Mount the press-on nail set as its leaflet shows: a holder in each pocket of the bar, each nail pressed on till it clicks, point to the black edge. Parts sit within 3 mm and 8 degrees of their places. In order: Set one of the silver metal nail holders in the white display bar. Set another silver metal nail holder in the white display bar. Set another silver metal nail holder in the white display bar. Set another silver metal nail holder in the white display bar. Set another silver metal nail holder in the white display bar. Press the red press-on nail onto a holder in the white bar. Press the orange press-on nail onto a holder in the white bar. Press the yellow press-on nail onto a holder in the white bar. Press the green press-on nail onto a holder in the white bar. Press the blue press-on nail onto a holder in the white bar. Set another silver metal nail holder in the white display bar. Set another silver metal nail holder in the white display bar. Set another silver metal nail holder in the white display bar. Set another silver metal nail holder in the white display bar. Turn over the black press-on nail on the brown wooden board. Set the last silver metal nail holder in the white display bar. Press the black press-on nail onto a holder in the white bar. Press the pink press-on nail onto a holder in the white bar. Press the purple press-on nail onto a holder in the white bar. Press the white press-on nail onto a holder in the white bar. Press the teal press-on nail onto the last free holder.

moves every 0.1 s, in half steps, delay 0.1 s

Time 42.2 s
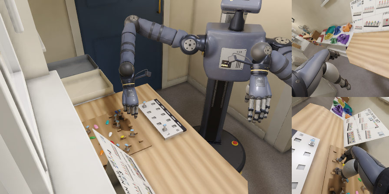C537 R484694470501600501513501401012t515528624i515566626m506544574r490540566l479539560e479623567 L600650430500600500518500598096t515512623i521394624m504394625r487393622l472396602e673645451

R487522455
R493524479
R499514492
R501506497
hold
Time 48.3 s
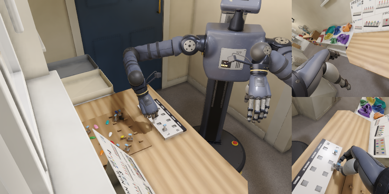C537 R512697477511593535546526415000t515537624i516557625m506545563r490543556l478542551e479657557 L600650430500600500518500598096t515512623i521394624m504394625r487393622l472396602e673645451

R520522500
R504512500
hold
R500500500
hold
R500502500
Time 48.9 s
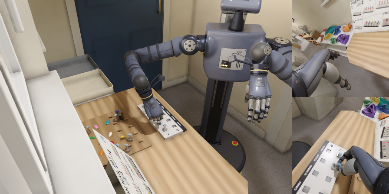C537 R514700477511593535547526415000t515537624i516557625m506545563r490543556l478542551e480659556 L600650430500600500518500598096t515512623i521394624m504394625r487393622l472396602e673645451

R499510498500504500500
R500514496501506497500
R501512497
R498506496
R496502495
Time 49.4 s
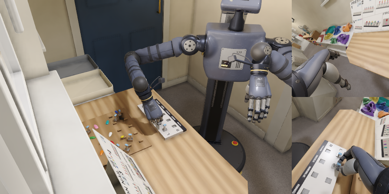C537 R514703477513593535545526414000t515537624i516557625m506545563r490543556l478542551e480660556 L600650430500600500518500598096t515512623i521394624m504394625r487393622l472396602e673645451

R496500495496500502500
R498500496491500504500
R501500502484500503500
R503498512477500503500e484404542
R507498516472500506500e482332539
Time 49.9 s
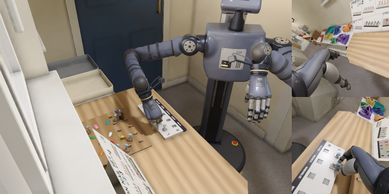C537 R514703476511596525544518412000t515537624i516557625m506545563r490543556l478542551e478650562 L600650430500600500518500598096t515512623i521394624m504394625r487393622l472396602e673645451

R511498515469500505500e499308513
R508502518465500505500e516342511
R504506520466500506500
R500506515477502503500 L500500500
R501508508489502500500
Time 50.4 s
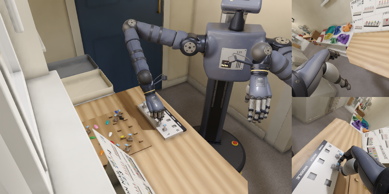C537 R515704480505600498544496410000t515537624i516557625m506545563r490543556l478542551e481616566 L600650430500600500518500598096t515512623i521394624m504394625r487393622l472396602e673645451

R499506503
hold
L500500500
hold
Rt502507498i501493498
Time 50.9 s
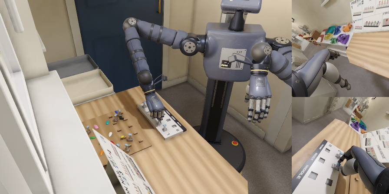C537 R515705480505600496543494410000t515537624i516557625m506545563r490543556l478542551e481615566 L600650430500600500518500598096t515512623i521394624m504394625r487393622l472396602e673645451

R500502500t500502500i500498500
R502502499t500499500i500501500
Rt500498500i500502500
R500500500t500497499i500503499
R500498500t500494500i499505500m500500501r500499501l500499501
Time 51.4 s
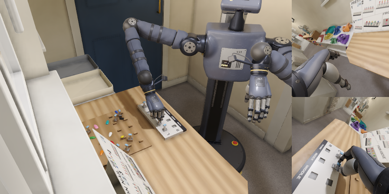C537 R515705480505600496543494410003t515534624i516559625m506545563r490543556l478542551e481616566 L600650430500600500518500598096t515512623i521394624m504394625r487393622l472396602e673645451

R500490500t500493500i499507500m500498504r500498504l500498504
R499474498m500497505r500499503l501497504
R494462496500502500500m500500505r500499506l501499505
R484458489500506500500m500500504
R474462481503512501500m500501504r500500504l500500503
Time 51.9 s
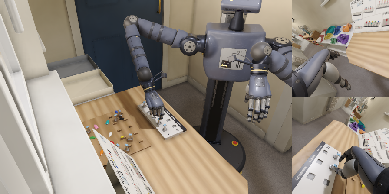C537 R514698479505600496541494409013t515527624i515566625m507544570r490541562l478540557e482612569 L600650430500600500518500598096t515512623i521394624m504394625r487393622l472396602e673645451

R460470468503522501500m500500502r500500502
R447480458503530501500m500500502r500500502l500500502e505476476
R437486451503536503500m500500502
R428492444504542505500l501500501
R418496438504548505500m500500502r500499501e518450422
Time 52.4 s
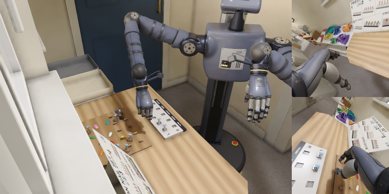C537 R498693468502600499513498401013t515527624i515566625m507544573r490541565l478540559e484605560 L600650430500600500518500598096t515512623i521394624m504394625r487393622l472396602e673645451

R419502435502546504500e521454414 L502500499
R430512441502532504500e510486428
R445520454501516502500e498514451
R465526474e495520469
R481528491498502501500e496514482
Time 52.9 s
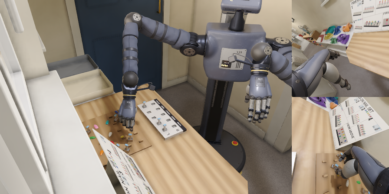C537 R481697454501600501488501401013t515527624i515566625m507543574r490540566l479539559e485603544 L600651430500600500518500598096t515512623i521394624m504394625r487393622l472396602e673645451

R491516500e499506492
Re499500498
L500500500
hold
R499504498500498500500t500501500
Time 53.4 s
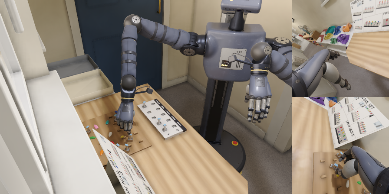C537 R480699454500600500487500401013t515527624i515566625m507543574r490540566l479539559e484604543 L600650430500600500518500598096t515512623i521394624m504394625r487393622l472396602e673645451

R499514494500492500500t500505499i500495499m500500499r500500499
R499526492500488500500t500501500i500499500m499500500r500501500
R497530497500492500500t500504499i500497499m500500499
R498526501t500499500i500501500m500500501
R502512499t500503499i500497499m500500499r500500499
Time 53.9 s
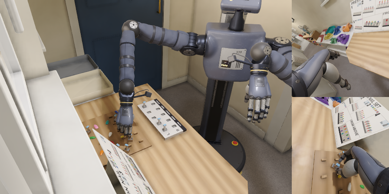C537 R479705453500600500494500400008t515531624i516563625m506543574r490541566l479539559e482611542 L600650430500600500518500598096t515512623i521394624m504394625r487393622l472396602e673645451

Rt500507498i501493498m500500497r500500497l500500497
R501500502t500509498i501491498
Rm500500497r500500497
R500500500t501505499i501495499m500500497r500500497l501501498
Rt501505499m500500497l501501498
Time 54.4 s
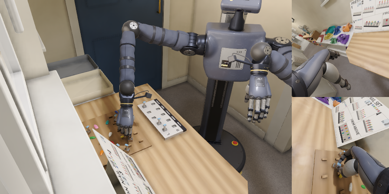C537 R480705453500600500494500400000t515536623i516557624m507543570r490541562l479540556e482611542 L600650430500600500518500598096t515512623i521394624m504394625r487393622l472396602e673645451

Rt501506499i501495499m500500497r500500497l501501498
Rt500507498m500500497l500500498
Ri500494498m500500497r500501497l500500498
Rt501507498i501493498m500500497l500500498
Rm500501498r500501498l500501498
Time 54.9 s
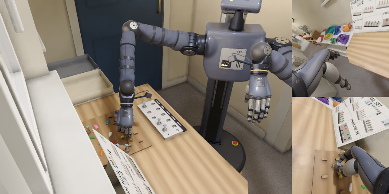C537 R480705453500600500494500400000t515537623i516557624m507544565r490541558l479541553e482611542 L600650430500600500518500598096t515512623i521394624m504394625r487393622l472396602e673645451

Ri501493498m500501498
Rr499501499
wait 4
R500502500t501505499i501495499
Rt500501500i500499500
R497502499t500499500i500501500
Rt500498500i499503500
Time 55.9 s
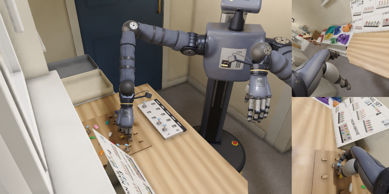C537 R480705453500600500494500400000t515536623i516558625m507545563r490542557l478542551e482611542 L600650430500600500518500598096t515512623i521394624m504394625r487393622l472396602e673645451

R500500500t500497500i500504500
R502494499t500497500
R501478502t500496500i500503500m500499503r500499502l500499502
R499462503t500496501i499503501m500499507r500499504l500499503
R497458503t500496501i499503501m500500505l501497504
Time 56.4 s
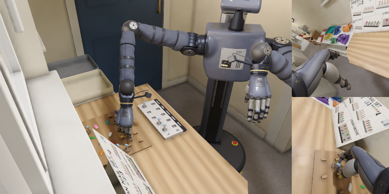C537 R480702453500600500494500400007t515531623i516563625m507544565r490541558l478541553e482611545 L600650430500600500518500598096t515512623i521394624m504394625r487393622l472396602e673645451

R499466503i499503500m500500503r500499506l501499505
R500490500500498500500m500500502
R500512500r500500504l500500503
R500514500m499500502r500500502
R500504500m499500502
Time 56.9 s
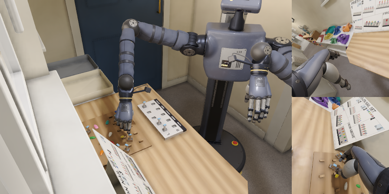C537 R479699454500600500494500400012t515528624i515566625m507543570r490540565l478539559e481611547 L600650430500600500518500598096t515512623i521394624m504394625r487393622l472396602e673645451

Rm500500502
Rm500500502
R500502500t500503500i500498500m500500503
R501514497500494500500t500504499m500500502
R503524497500490500500t501508498i501494499m500500499r500500498l501501499
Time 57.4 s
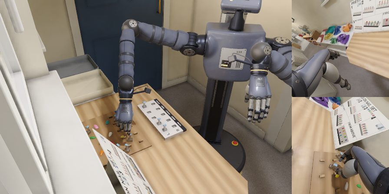C537 R479699453500600500495500400010t515529624i515566625m506543574r490540566l478539559e481613546 L600650430500600500518500598096t515512623i521394624m504394625r487393622l472396602e673645451

R504530498t500501500i500501500m500501500r500500501l501500500
R502528499500498500500t500503500i500498500m500501500r501500500
R503516501t500497501i500500501m500500501r500500501l500500501
Rt500501500i500498500
R500498500t500497500i499500500
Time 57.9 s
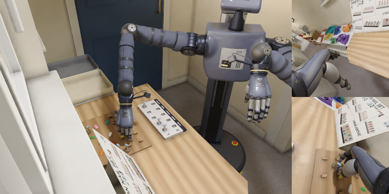C537 R480706453500600500499500400006t515533624i516563625m506544574r490540566l479539559e480615544 L600650430500600500518500598096t515512623i521394624m504394625r487393622l472396602e673645451

hold
Rt500503500i500497500
Rt500503500i500496500
Rt500503500i501496500
Rt500503500i501496500
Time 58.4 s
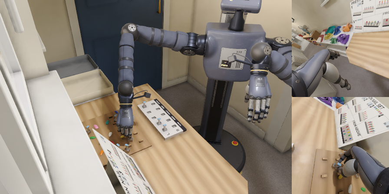C537 R480706453500600500499500400002t515534624i516560625m506543574r490540566l479539560e480615545 L600650430500600500518500598096t515512623i521394624m504394625r487393622l472396602e673645451

Ri501496500
Rt500503500i500496500
Rt500502499i500497499
Rt501506498i501493497m500500498r500500498l500500498
Rt501510497i502490496m500500497r500500497
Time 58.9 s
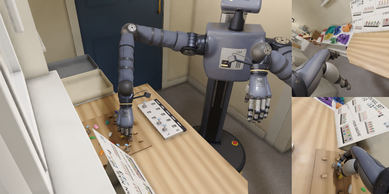C537 R480706453500600500499500400000t515535624i516557625m506543574r490540565l479539559e480615545 L600650430500600500518500598096t515512623i521394624m504394625r487393622l472396602e673645451

Rt501510497m500500497r500500497l501500497
Rt501511497m500500497r500500497
Rm500500497r500500497l501501498
Rm500500497r500500497l501500498
Rm500500497r500500497l500500498
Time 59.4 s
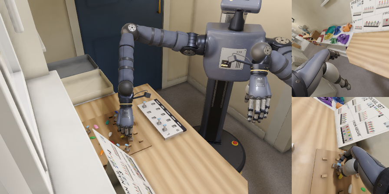C537 R480706453500600500499500400000t515536624i517556625m506544568r490540561l479540555e480615545 L600650430500600500518500598096t515512623i521394624m504394625r487393622l472396602e673645451

hold
R500498500m500500497r500501497l500500498
R501484502
R502468505m500500497l500501498
R508462518502498499500e500488530
R514464533504494498500m500501498r500501499l500501499
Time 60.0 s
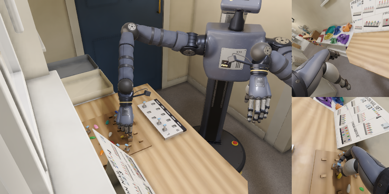C537 R480701454500600500499500400000t515536624i517556625m507544564r490541557l478540552e480614549 L600650430500600500518500598096t515512623i521394624m504394625r487393622l472396602e673645451

R521470548510488498500
R527480560515480495500
R532488569520476491500r499502499l500501499e498518549
R537494575521472489500e502502540
R538496582523470488500e506490533
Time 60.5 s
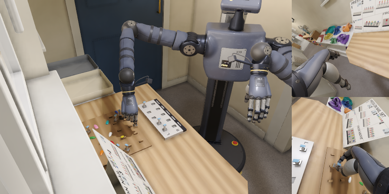C537 R487695470504599512516511402000t515536624i517556625m507545562r490543556l478542551e480617562 L600651430500600500518500598096t515512623i521394624m504394625r487393622l472396602e673645451

R538498586524470485500e508482527
R538504591523470483500
R536508587521472484500
R530512579515482489500
R526518565508490494500
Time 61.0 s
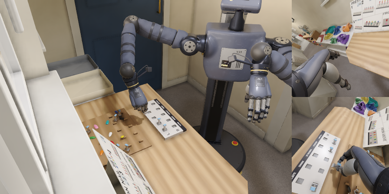C537 R498696493511594532543525413000t515536624i517556625m507545562r490543555l478542550e483611570 L600650430500600500518500598096t515512623i521394624m504394625r487393622l472396602e673645451

R518524540
R508526518
R502518505502500499500
hold
hold
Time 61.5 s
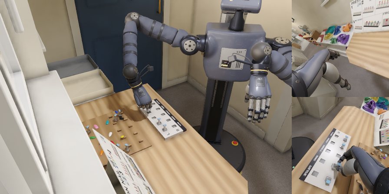C537 R501701501512593535546526415000t515536624i517556625m507545562r490543555l478542550e483610571 L600650430500600500518500598096t515512623i521394624m504394625r487393622l472396602e673645451

hold
R503506501503502501500
R504512498503504503500t503510497i501491497
R503512497503504503500
R499506498
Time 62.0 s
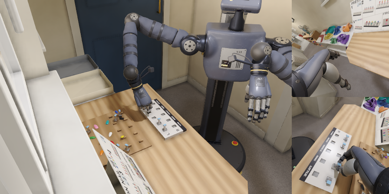C537 R502703501512592536544528415000t516536624i517557625m507545562r490543555l478542550e483611570 L600650430500600500518500598096t515512623i521394624m504394625r487393622l472396602e673645451

R495504498
R494502496498500501500
R499500498492500501500
R505498502484500503500
R509498511472500506500t500510497
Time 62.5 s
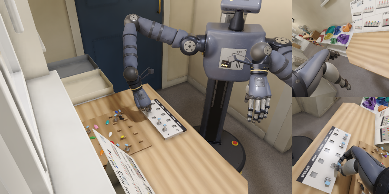C537 R501704500511594533543525413000t517537624i516557625m507545562r490543555l478542550e483610571 L600650430500600500518500598096t515512623i521394624m504394625r487393622l472396602e673645451

R507498521462500508500
R507500525458500508500
R506504524461500506500
R505508515476500504500
R503510507490500502500
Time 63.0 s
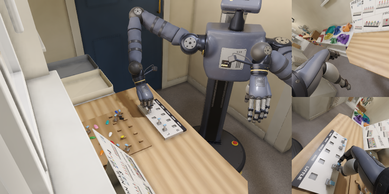C537 R503704504504600500542498409000t516537624i516557625m507545562r490543555l478542550e490608587 L600650430500600500518500598096t515512623i521394624m504394625r487393622l472396602e673645451

R502508504
hold
hold
hold
Rt501507498i501492498
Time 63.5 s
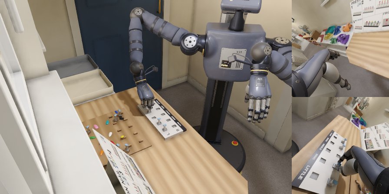C537 R503705505503600498542497409000t515537624i516557625m507545562r490543555l478542550e490608587 L600650430500600500518500598096t515512623i521394624m504394625r487393622l472396602e673645451

R500502500t500502499i500497499
R500500500t500499500i500501500
Rt500498500i500502500
R499498498t500497500i500503500
R501494497t500496500i499504500
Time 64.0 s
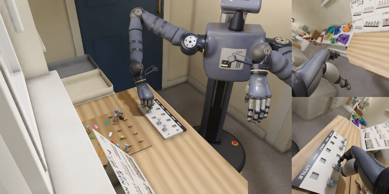C537 R503705505503600498542497409002t515535624i516559626m507545562r490543555l478542550e490608587 L600650430500600500518500598096t515512623i521394624m504394625r487393622l472396602e673645451

R501480497t500494500i499507500m500499505r500498504l501498504
R496466495t500495500m500499504l500499503
R486462482m500499507r500498507l501498505
R473464468m500500504r500500504e496500491
R457470451497500499500r500500504l500500502e486512478
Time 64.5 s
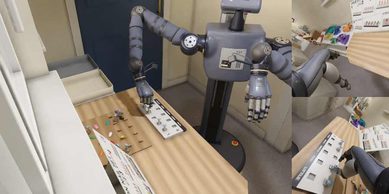C537 R501698502503600498542497409012t515528624i515566626m507543569r490541562l478540555e491607588 L600650430500600500518500598096t515512623i521394624m504394625r487393622l472396602e673645451

R445476435m500500502l500500502
R436484419497498499500r500500502
R429492407496496502500m500500502r500500502
R419496400496496502500m499500502l501500502
R414498398496498500500m499500502r500499501
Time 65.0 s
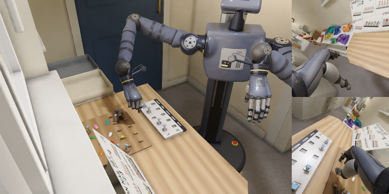C537 R483693481504600495544494411012t515528624i515566626m507543572r490541565l478539558e481622574 L600650430500600500518500598096t515512623i521394624m504394625r487393622l472396602e673645451

R412502399494498501500m500500502
R415504402
R426512412
R441520425499500503500
R463524451
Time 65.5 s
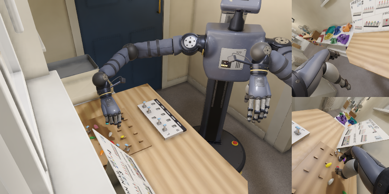C537 R461695455505600493545491411012t515528624i515566626m507543574r490540566l479539559e479654547 L600650430500600500518500598096t515512623i521394624m504394625r487393622l472396602e673645451

R484524474
R494514492
hold
hold
R500500500 L502500499
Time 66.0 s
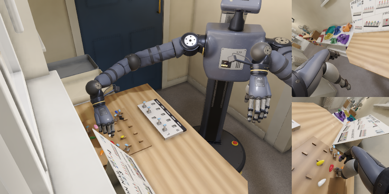C537 R457700450504600492546491411012t515528624i515566626m507543574r490540566l479539559e480656542 L600650430500600500518500598096t515512623i521394624m504394625r487393622l472396602e673645451

Rt500503500i500495500
R500506500t500504500 L501500502
R501514497t500504500i500494500
R502518495t500503500i500494500
R502520495t500503500i501494500
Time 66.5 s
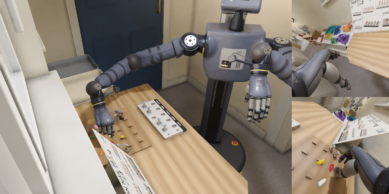C537 R457702450504600492545491411005t515532624i515561626m507543574r490540566l479539559e480657541 L600650430500600500518500598096t515512623i521394624m504394625r487393622l472396602e673645451

R501520497t500503501
R502520499t500504500
R502520499t500501500
R500520500t500503500
R500520500
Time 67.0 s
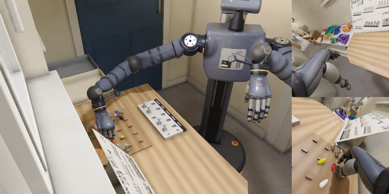C537 R457707449504600492545492411000t515536624i516556626m507543574r490540566l479539559e481660540 L600650430500600500518500598096t515512623i521394624m504394625r487393622l472396602e673645451

R502518499
R502518499
R501516502
R501508502
hold
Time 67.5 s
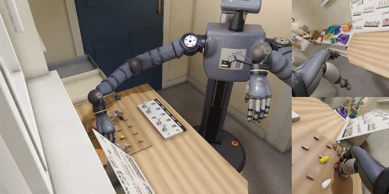C537 R457712449504600492545491411000t515538625i516556626m507543574r490540566l479539559e482661540 L600650430500600500518500598096t515512623i521394624m504394625r487393622l472396602e673645451

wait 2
R500502500
R500504500
hold
R500504500500504500500
R503506501500516500500t500499500
R503504501500530500500
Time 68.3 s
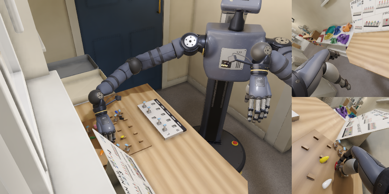C537 R457712449503600492541491409000t515539624i516556626m507543574r490540566l479539559e481661542 L600650430500600500518500598096t515512623i521394624m504394625r487393622l472396602e673645451

R505504502499536498500
R507504501499538498500
R506504499500538500500
R504504500500538500500t501499500
R503504503500538500500
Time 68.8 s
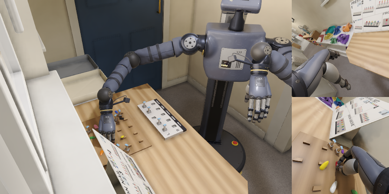C537 R459713449500600491507491401000t515537624i516555626m507543574r490540566l479539559e479656551 L600650430500600500518500598096t515512623i521394624m504394625r487393622l472396602e673645451

R503504503500538500500i499501500
R505504502500536500500
R503504503500536500500t500501500
R504504500502538499500
R504506500502538499500
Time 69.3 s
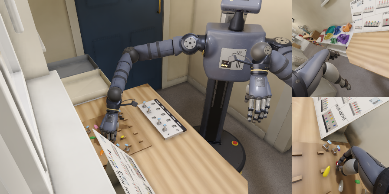C537 R460713450497600492472491404000t515538624i516556626m507543574r490540566l479539559e478652555 L600650430500600500518500598096t515512623i521394624m504394625r487393622l472396602e673645451

R503506501500538500500
R503504503500538500500
R503506503502538499500
R503506501502538499500
R503506501500538500500
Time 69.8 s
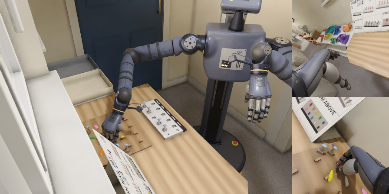C537 R461713450495600493441491420000t515538624i516556626m507543574r490540566l479539559e479655553 L600650430500600500518500598096t515512623i521394624m504394625r487393622l472396602e673645451

R503506503500536500500
R503504501502522499500
hold
R501506502502502499500
hold
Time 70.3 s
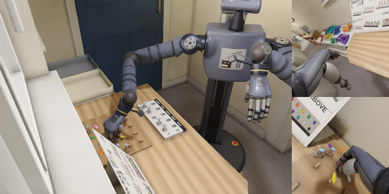C537 R461713450494600493428491431000t515538624i516557626m507543574r490540566l479539559e480658551 L600650430500600500518500598096t515512623i521394624m504394625r487393622l472396602e673645451

Ri500499499
R500506500
R500498500500500500500t500495500i500503499
R500486500i499504499
R500468500i500504500
